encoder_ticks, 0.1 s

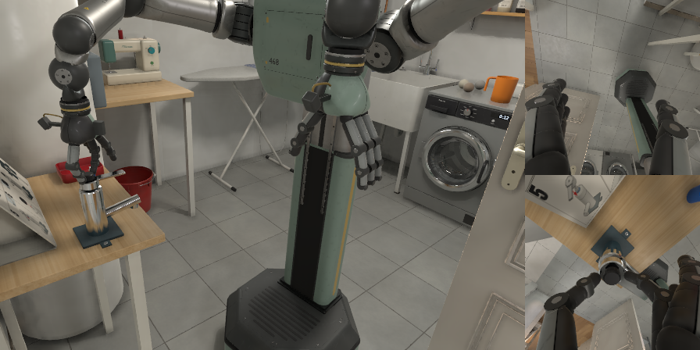R joints 104 27 -117 78 -72 16 -78, 620 -207 176, 0 0 -100, -78 -63 0, 34, tips 0 -27 144, 23 93 136, 0 25 146, -23 91 138. L joints 153 55 -141 124 -77 29 -123, 422 332 332, 0 0 -100, 0 -100 0, 126, tips 0 76 145, 23 -74 147, 0 -74 147, -23 -74 147. Torso joints 779. Base. Camera 913 622 573, -67 -60 -44, -68 73 5
3230,2353,720,2935,1227,2230,1158,34,0,-27,144,23,93,136,0,25,146,-23,91,138,3788,2675,446,3462,1172,2375,651,126,0,76,145,23,-74,147,0,-74,147,-23,-74,147,779,0,0,2048

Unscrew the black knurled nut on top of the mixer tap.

3229,2352,721,2934,1224,2230,1450,35,0,-27,144,23,101,131,0,25,146,-23,101,131,3788,2675,446,3462,1172,2375,651,126,0,76,145,23,-74,147,0,-74,147,-23,-74,147,779,0,0,2048
